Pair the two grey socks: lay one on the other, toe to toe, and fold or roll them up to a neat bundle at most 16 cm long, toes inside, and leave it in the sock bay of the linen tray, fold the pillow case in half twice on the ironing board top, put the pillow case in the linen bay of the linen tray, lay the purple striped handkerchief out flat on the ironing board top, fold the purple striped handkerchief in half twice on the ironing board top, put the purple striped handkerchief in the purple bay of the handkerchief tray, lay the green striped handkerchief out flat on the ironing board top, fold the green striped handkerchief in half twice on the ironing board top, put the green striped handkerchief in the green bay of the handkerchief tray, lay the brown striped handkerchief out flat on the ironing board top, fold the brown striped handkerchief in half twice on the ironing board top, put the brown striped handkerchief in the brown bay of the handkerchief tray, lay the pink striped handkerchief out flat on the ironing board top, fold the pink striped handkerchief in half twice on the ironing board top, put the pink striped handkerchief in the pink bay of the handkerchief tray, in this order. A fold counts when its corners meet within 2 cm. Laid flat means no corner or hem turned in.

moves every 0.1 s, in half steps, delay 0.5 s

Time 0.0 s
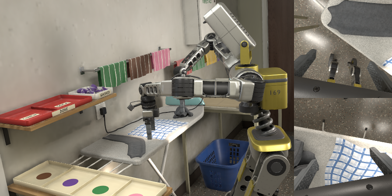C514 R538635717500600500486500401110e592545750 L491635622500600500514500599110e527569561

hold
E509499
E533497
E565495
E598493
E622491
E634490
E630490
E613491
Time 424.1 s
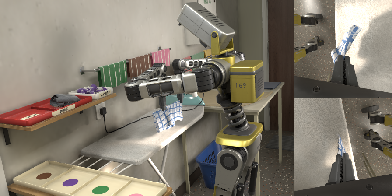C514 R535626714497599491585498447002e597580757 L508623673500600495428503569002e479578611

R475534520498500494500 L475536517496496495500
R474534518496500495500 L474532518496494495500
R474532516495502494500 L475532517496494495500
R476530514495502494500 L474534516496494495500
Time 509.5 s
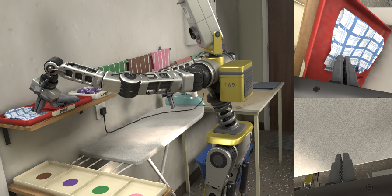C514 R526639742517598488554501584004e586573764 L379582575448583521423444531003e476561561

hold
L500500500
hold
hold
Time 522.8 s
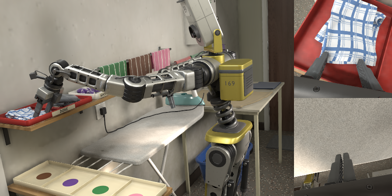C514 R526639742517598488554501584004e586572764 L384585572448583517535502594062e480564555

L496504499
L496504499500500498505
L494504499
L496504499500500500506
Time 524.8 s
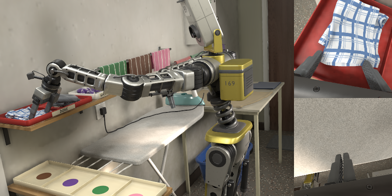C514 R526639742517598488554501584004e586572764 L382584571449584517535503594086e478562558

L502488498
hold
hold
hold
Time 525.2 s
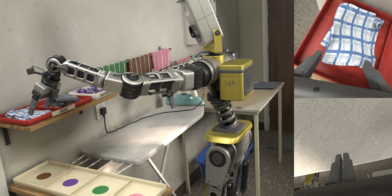C514 R526639742517598488554501584004e586572764 L382579570448584516534503594089e477561559

hold
hold
L500502498
hold
L500502500
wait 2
L501504504
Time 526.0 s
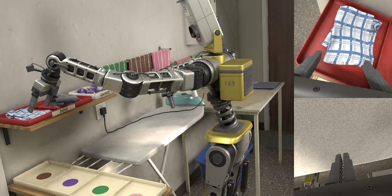C514 R526639742517598488554501584004e586572764 L382577570448584517535503594089e477560559

L502506510502498500503
L502508516502494500500
L503510519502494498493
L505512521502494498500
L505512521
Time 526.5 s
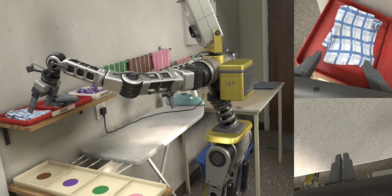C514 R526639742517598488554501584004e586572764 L383578570448584517535503594089e477560559

L502508516502496500500
L501506510
L501504504
hold
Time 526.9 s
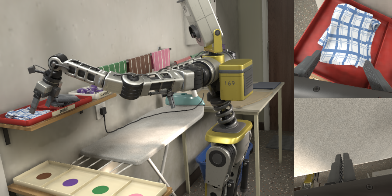C514 R526639742517598488554501584004e586572764 L383579574448584516531501595085e478562557

hold
L498502502
L496506501500498498500
L494510501
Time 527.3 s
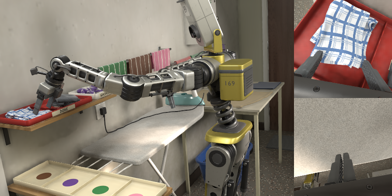C514 R526639742517598488554501584004e586572764 L384581577447584515528500596085e478563557

L496510501
L498510502
L500508500
L500508500500500500497
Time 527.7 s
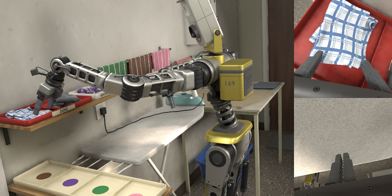C514 R526639742517598488554501584004e586572764 L383582577448584515528500596085e478563557

L498508500500500500509
L498508500
L500500500500500500490
L500498500500500500509
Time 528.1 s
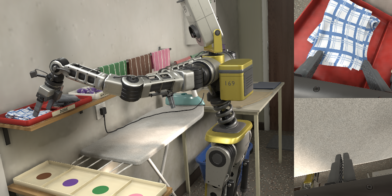C514 R526639742517598488554501584004e586572764 L383584577448584515528500596085e478564557

hold
hold
hold
hold
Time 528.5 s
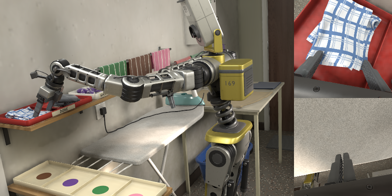C514 R526639742517598488554501584004e586572764 L383585577448584515528501596085e478564557

L498498498
hold
L500500500
L500502502
L498504502
hold
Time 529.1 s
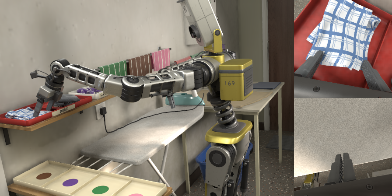C514 R526639742517598488554501584004e586572764 L383584577448584515528500596084e478564557

L498502500
hold
L498502500
L496504497
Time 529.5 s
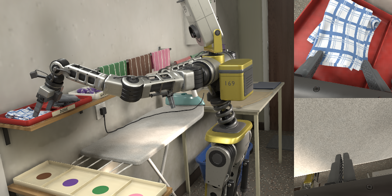C514 R526639742517598488554501584004e586572764 L382585577448584515528500596084e478564557

L497502495
L497502495
L495502493
L495502493
L495502493
L497502493
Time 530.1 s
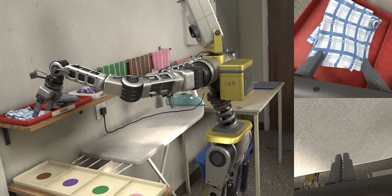C514 R526639742517598488554501584004e586572764 L382585577447584515528501596084e477564558

L497502493
L495502493
L495502495
hold
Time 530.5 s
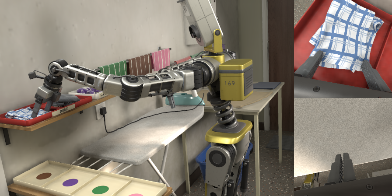C514 R526639742517598488554501584004e586572764 L381585576448584515528500596084e477564559

L498502498
hold
hold
L500498500
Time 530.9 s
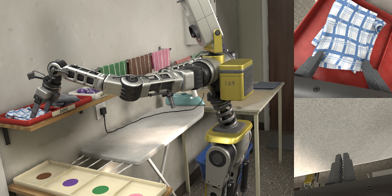C514 R526639742517598488554501584004e586572764 L380585575448584515528500596084e476563559

L502490500500500498505
L504482501
L505476497
L507476491500500502497
L508480489
L507486491500500500500
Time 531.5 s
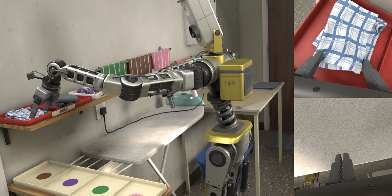C514 R526639742517598488554501584004e586572764 L380584574448584515528500596084e476563560

L505492495
L501496496500500500503
L500498498500500500503
hold
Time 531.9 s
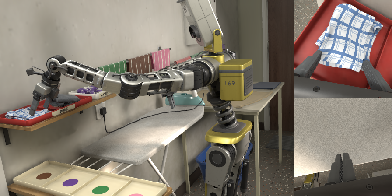C514 R526639742517598488554501584004e586572764 L382579573447584515528500596089e477561559

hold
hold
hold
L499500496500494500486
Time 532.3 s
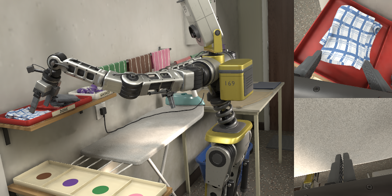C514 R526639742517598488554501584004e586572764 L382578572448584515528500596091e477561559

L499500492500488502460
L496500483500482502473
L494502473502476502473
L488500470501474504500
L486500470499476504486
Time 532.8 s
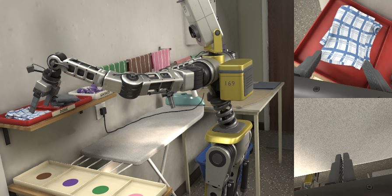C514 R526639742517598488554501584004e586572764 L382578571448584514526500597075e477561559

L484506473500482502500
L483512475502488502495
L489512482
L494510487500498500500
